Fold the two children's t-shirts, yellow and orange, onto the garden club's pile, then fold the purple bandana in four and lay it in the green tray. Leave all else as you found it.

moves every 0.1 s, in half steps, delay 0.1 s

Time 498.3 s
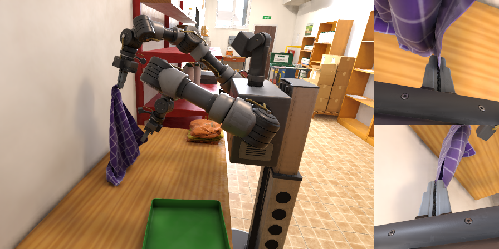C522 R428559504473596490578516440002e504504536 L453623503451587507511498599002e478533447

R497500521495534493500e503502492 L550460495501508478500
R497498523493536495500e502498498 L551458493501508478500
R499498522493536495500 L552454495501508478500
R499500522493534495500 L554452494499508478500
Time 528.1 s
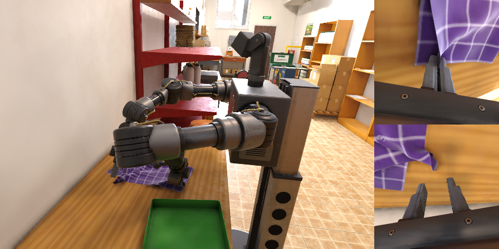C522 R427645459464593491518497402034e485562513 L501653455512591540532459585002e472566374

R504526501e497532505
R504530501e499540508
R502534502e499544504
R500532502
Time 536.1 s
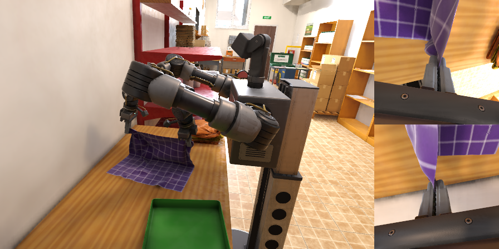C522 R429620515480598509482505402002e486537550 L510621487517592536528461587002e471533413

R489528467 L491528463e493522465
R489526465499500504500 L491528463e490528459
R489528465 L491528463502500502500e495530464
R489528465498502502500 L491530465e495532464
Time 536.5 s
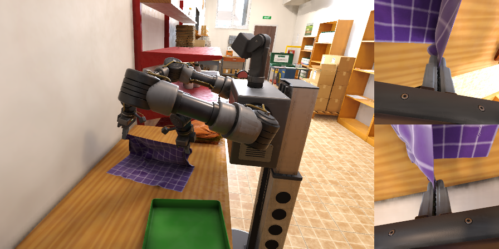C522 R427626508478597508482504402002e485541544 L508627480516592537530460587002e469538406

R489528467498502502500 L489528467
R491528465 L489530467500500502500
R491528467499500504500 L489530467502500502500
R491530467 L489530467
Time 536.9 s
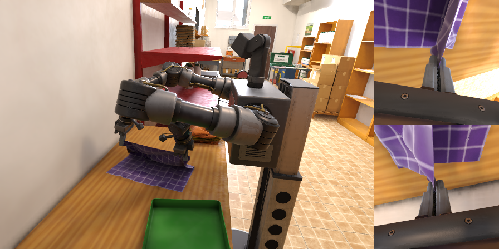C522 R425631502477597508481503402002e483546538 L506632473514591538530459586002e468544398

R491532467499502504500 L489530467
R489532467 L491530467500500502500
R489532467 L492532469
R489530467498500502500 L490530469
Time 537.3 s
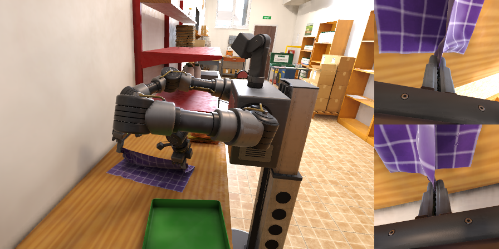C522 R423638495476597507480502402002e483552531 L504639467514591539530459586002e468551390

R491530467499500504500 L488532469
R490530469499502504500 L488532469500500502500
R490532469499502504500e501544467 L492532471
R490532469e501546467 L492532471500500502500
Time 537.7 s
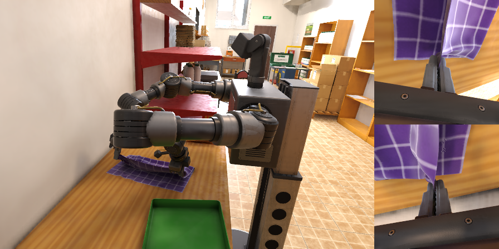C522 R421644489474596507479501402002e483558524 L502645461513591539531459586002e469558382

R492532473499500504500 L492530473500500502500
R492528475499500504500 L495526477
R495522478 L497520480500502502500
R498516484 L498514486
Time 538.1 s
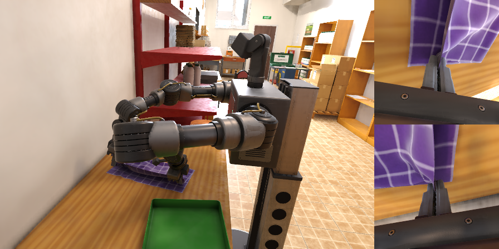C522 R420650484472596506479500402002e484565518 L501650456513591539531459586002e471564375

R497510490e504520485 L499510490500500502500
Re503516494 L499506496
R500504498
hold
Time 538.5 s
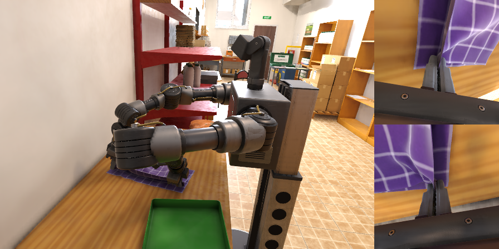C522 R419652482471596506479499402002e485569515 L500652454512591539532459585002e473566373

hold
L500500500
hold
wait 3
R500498502498502500515 L500500500500500500514
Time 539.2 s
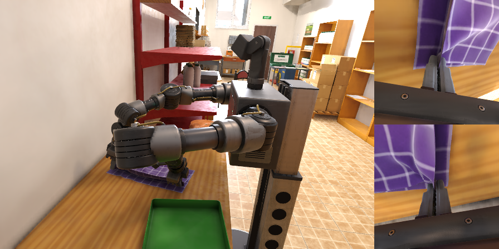C522 R419652482471596506479500402002e485569515 L500652454512591539532459585002e473566373

R500498500498502500514
R500500500500500500500
hold
hold
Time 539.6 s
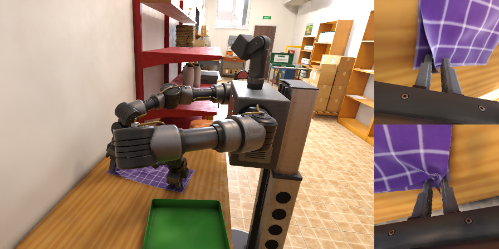C522 R419652482471596505479499402016e484569515 L500652454512591539532459585016e473566373

hold
hold
R497500490498500500500 L499500492
R491502477494498501500 L495502478498500500500
R489502463490492501500 L489500463494500501500
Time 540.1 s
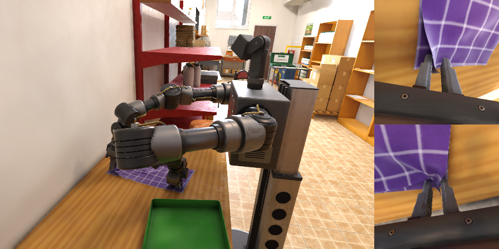C522 R419652481471596505479498402016e485569514 L500652453512591539532459585016e473566372

R488498457488488504500 L481496452492498499500
R492484459488486504500 L477482453490490497500
R495468466490484503500 L474468461487480494500
R503458477494480503500 L472460474487472492500
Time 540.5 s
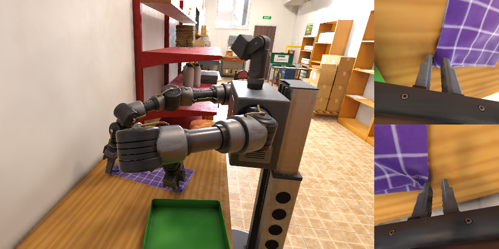C522 R417650473470595496486491401016e485570512 L496650445511593535528464589016e476563365

R509456491496476503506 L469460484486468490506
R516458500500474500500 L467462493489466491500
R523460505502474498513 L463464495491466491508e505456507
R532464510504474497500 L463466497493464493500
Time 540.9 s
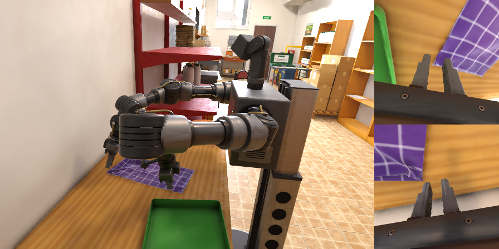C522 R419642471470595489503490401024e484564518 L490643441510595529506470595028e478554364

R539464517504472497511 L465468495493464493511
R542468524503472495500 L465470499493464493500
R543470530503472495500e498462557 L464472501495466493500
R536478529503476495500e501468548 L470478504497472494500
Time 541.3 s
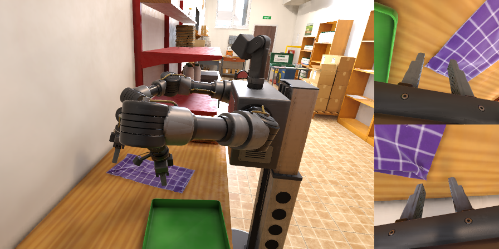C522 R426635474474596486521492403040e483557528 L483636441508596527481475595040e479547365

R527484522504482497500e503474536 L478486503497480496500
R516492512
R507496505 L496498501500496500500
R502500500500500498500
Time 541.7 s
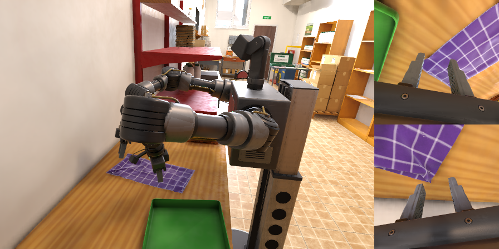C522 R431632478476596486531493405040e483552536 L479634441507596527469477592040e480545365

hold
R500500500
R503500504500498500500 L498500502500498500500
R507500509500494500500 L494500503500496498500
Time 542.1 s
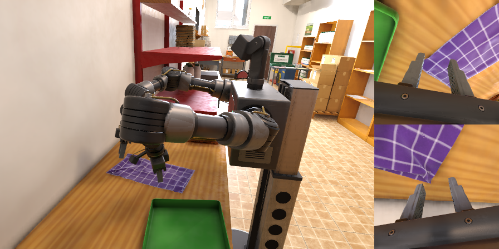C522 R431632478477596486531493405040e483552536 L479634441507596527469476592040e480545365

R516500516502486500500 L488500504500490498500
R528500528502478500500 L483500506497484496500
R537502535504472499510 L479502509497476494510
R544504542504468499500 L475504512497472492500
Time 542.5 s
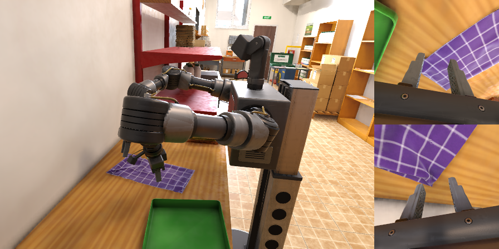C522 R435633482479596484541494409040e483551541 L476634442507596527461478589040e479545366

R548506542504466499500 L472506514497470492500
R550506539502464500500 L470506516497470492500e487498526
R550508537502464500500 L470506518497468490500
R552510537504464499500 L473508522497466490500
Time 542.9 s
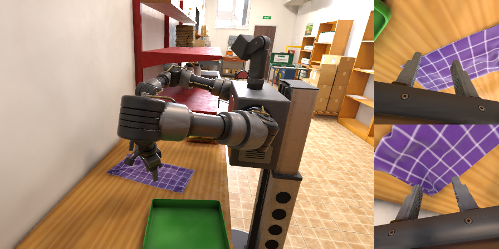C522 R444634490482597482561496421050e484549553 L471635445507596526442482580050e477546369

R551510533504464499500 L473510526497466490500
R552510527504464499500 L474512528497466492500
R550514523504464499500e508496529 L474514530495466493500
R549520521504466499500e508498525 L474518534495464493500
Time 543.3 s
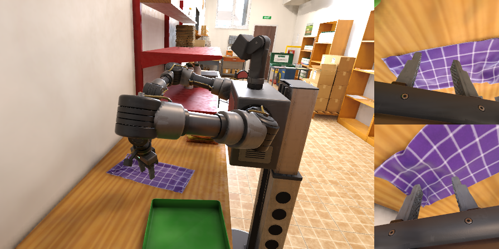C522 R454636496487597481578498438050e486549562 L466637450507596526425488565050e474547375

R549526519504468499500e505504523 L477524540495464491500
R549534517502468500500e503516522 L480528547497466490500
R544536512502470500500e500520516 L483530551497468492500
R540536509502474500500e499518510 L487530548497470494500
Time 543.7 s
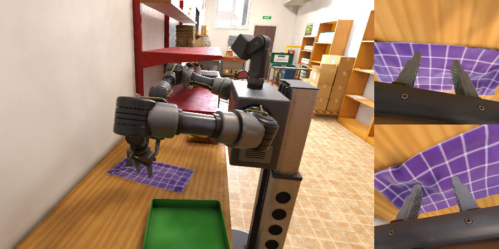C522 R463641500491598480590500457050e487549567 L461642458508597524411496545050e470551384

R533528503502480500500 L489524540497476494500
R525520503502486500500 L492516529497482496500
R516512502500490500500 L495510519500488498500
hold
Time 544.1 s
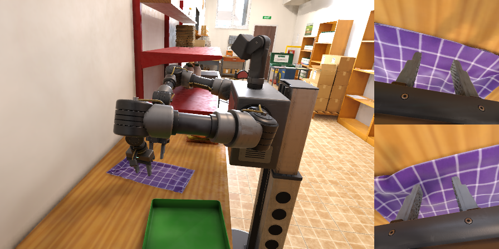C522 R469646500493598480595500468050e487552568 L459647465507597523405500531050e467555393

hold
L500500500
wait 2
R500506502 L500506498
R501514504 L499514496
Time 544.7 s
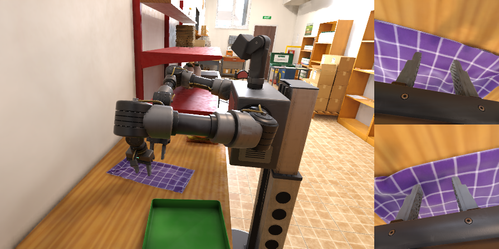C522 R470647501494598480595500470050e487553569 L459647466507597524405499530050e467556394

R501524508 L499524494
R501530508 L497532494
R501530506 L497530496
R500526502 L500524498
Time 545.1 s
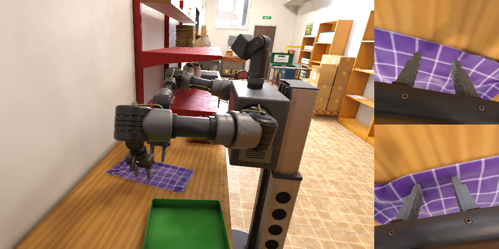C522 R470652502494598480595500470050e487556570 L458652465507597524405500530050e467559394

R500520500 L502518500
R500514500 L502514500
R500508500
R500504502
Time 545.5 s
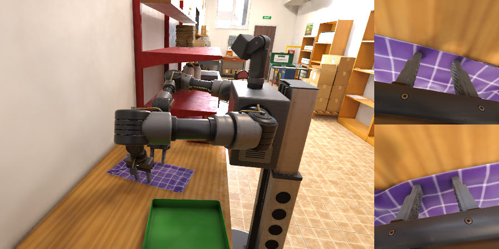C522 R470655502494598480595500470050e486560570 L459655465507597524405499530050e466562394

hold
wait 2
R500502500502500500492 L502502500498500498492
hold
L500502500500500500500
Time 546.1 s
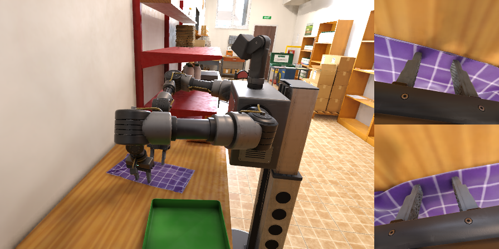C522 R470656502494598480595500470048e486560569 L459655465507597523405500530043e466562394

hold
R500500500500500500495 L500502500500500500495
hold
hold
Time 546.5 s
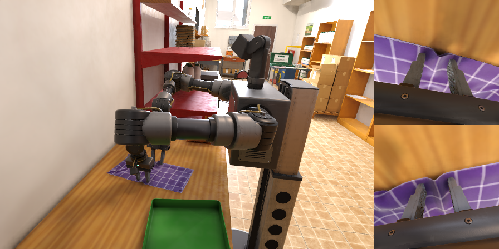C522 R470656502494598480595500470037e486560569 L459655465507597523405500530037e466562394

hold
R500502500500500500494 L500502500500500500494
hold
hold
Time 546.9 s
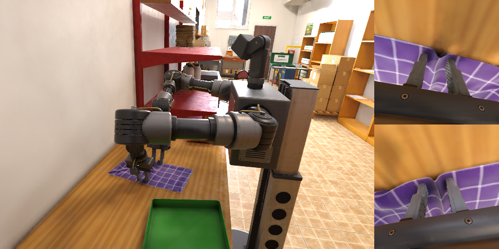C522 R470656502494598480595500470032e486560569 L459655465507597523404500530032e466562394

hold
R500500500500500500495 L500502500500500500494
hold
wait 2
R500502500500500500494 L500502500500500500495
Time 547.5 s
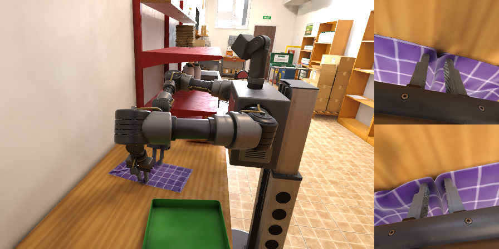C522 R470656502494598480595500470027e486560569 L459655465507597523404500530026e466562394

hold
hold
hold
R498500500500500500494 L500502498500500500493
hold
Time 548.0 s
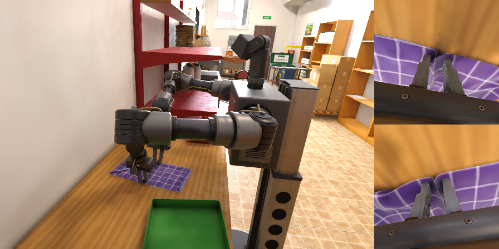C522 R470656502494598480595500470016e486560569 L459655465507597523404500530015e466562394

hold
hold
R500502500500500500495 L500502500500500500495
hold
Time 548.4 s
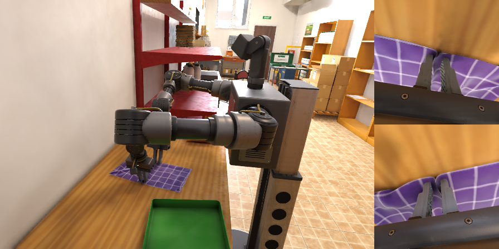C522 R470656502494598480595500470010e486560569 L459655465507597523404500530010e466562394

hold
hold
R500500500500500500497 L500502500500500500497
hold
R500502500500500500503
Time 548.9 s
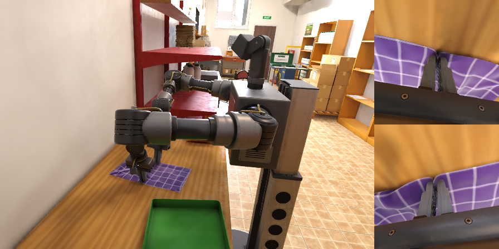C522 R470656502494598480595500470007e486560569 L459655465507597523404499530006e466562394

hold
R500500500500500500495
L500504500500500498490
hold
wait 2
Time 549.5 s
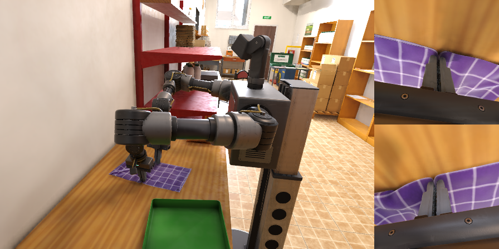C522 R470656502494598480595500470003e486560569 L459655465507597523404500530003e466562394

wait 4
R500494500 L500496500
R500488498 L500490500
R500476498 L500478500e502478502
R500466500 L500466502
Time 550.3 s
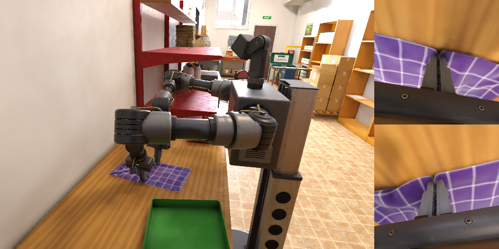C522 R470654502494598480595500470003e486559569 L459654465508597523404500530003e466561394

R498452500500498500500e506460503 L500454500
R500444500e508454503 L500446500500498500500
R500440498e510450503 L498440498
R502440498 L500438498
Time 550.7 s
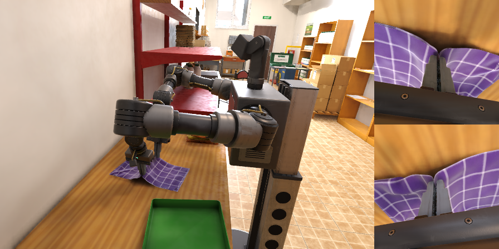C522 R470645502494598480596500471003e487552570 L458645465507597524404500529003e467555393

R502438498 L500436498
R504436497 L502436500500502500500
R504438497500502500500 L502436498
R503440495 L501438496
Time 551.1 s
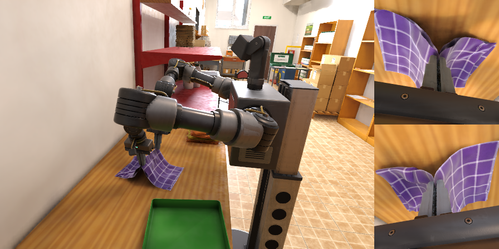C522 R470633502494598480596500471003e490544571 L458633465507597524404500529003e469547391

R505438495 L499438496500502500500
R505436495500502500500 L501440496e514456498
R505436493 L503440495498504500500e516452498
R505436491500504500500 L505440495498504500500
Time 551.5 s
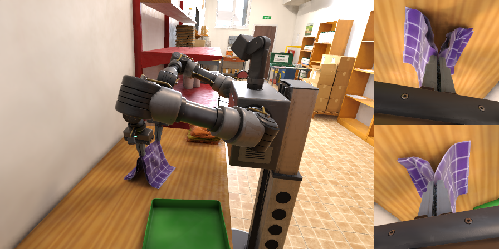C522 R471620501493598480595501469003e493536571 L459621464507597524405500530003e472539390

R508438487500504498500 L507440493500506500500
R512442482500506498500e516456488 L509444489500506498500
R520450473500508498500 L511450480500508498500
R527458464500510498500 L516458471498510498500
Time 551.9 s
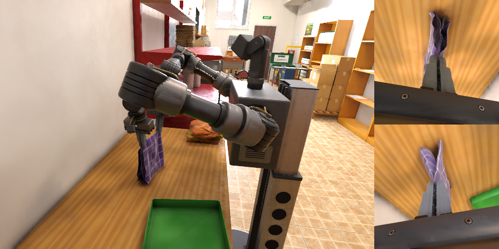C522 R473608498493598480594500466003e496528569 L460609462508597523406500534003e475532388

R535466459498510498500 L522464467498512498500
R536472457497510496500 L523470464498512498500
R538478454497510496500 L525474464497512496500
R538482452499510496500 L525480462497512496500
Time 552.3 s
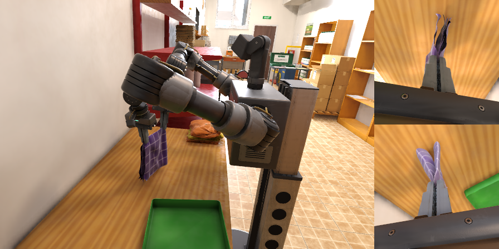C522 R479602490493598480591498459003e497522564 L464602456511597521409501541003e479527384

R540484452500510498500 L527482460497512496500
R540486454498510498500 L528486458497512496500
R540488454497512496500 L529486460497510496500
R542488454497512496500 L529488462497510496500
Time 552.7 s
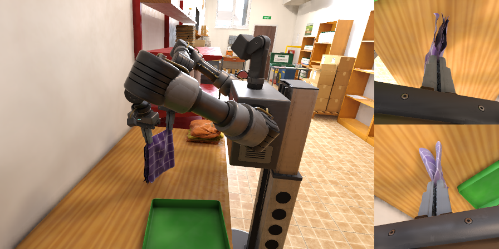C522 R487599481493598480588496453003e497519556 L469599448514597519412504548003e482525377

R542490454497510496500e504484457 L529490462497512496500e522488469
R542492454497510496500 L528490458497512496500
R542494454497510496500 L528492458497512496500
R544494453497510496500 L529494460499512496500
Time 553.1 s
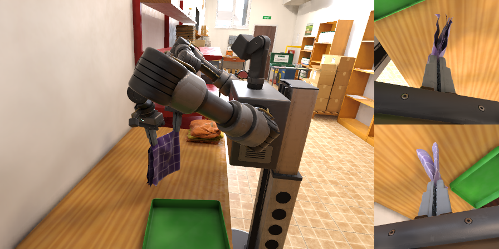C522 R495597472494598479584494446003e497516548 L475597440518597516416506554003e486523371

R542496456498510498500 L527498462499512496500
R540494456498510498500 L525496460497512496500e526486472
R537496459497510496500 L525496464497510496500e529478480
R531496461497508496500 L522496469498510498500e526482480
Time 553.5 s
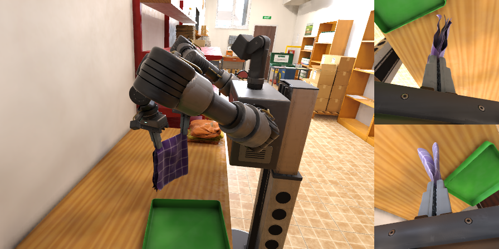C522 R503596463494597478580492441003e498515539 L480596432521597514421509561003e490522365

R526498468498508498500 L519498475500508498500e518494481
R520498473500506498500 L513498478500506498500
R513500480500504498500 L512500484500504498500
R508500487 L509500491
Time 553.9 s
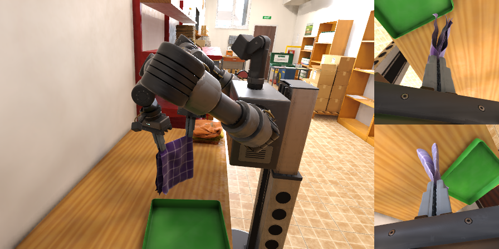C522 R508596457494597478577490437003e499514532 L483596427523597513424510565003e495520361

R505500495498502500500
hold
L500500502500502500500
L500500500
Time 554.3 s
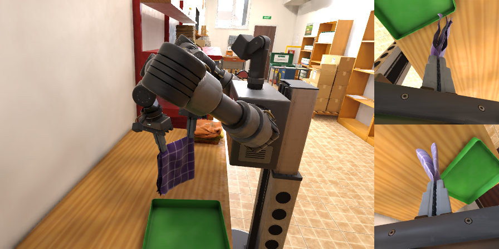C522 R509596455494597477576489436003e499514530 L484596426523596512425510565003e495520360

hold
hold
hold
hold
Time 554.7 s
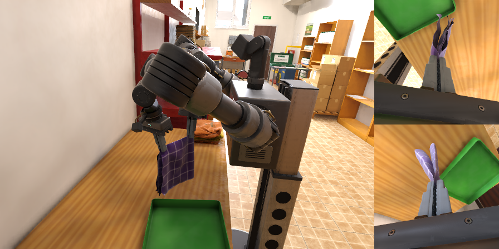C522 R509596455494597477576489436003e499514530 L484596426523596512425510566003e495520361

hold
hold
hold
hold
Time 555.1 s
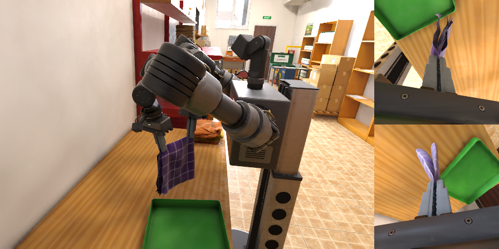C522 R509596455494597477576489436003e499514530 L484596426523596512425510566003e495520361

hold
hold
hold
hold
hold
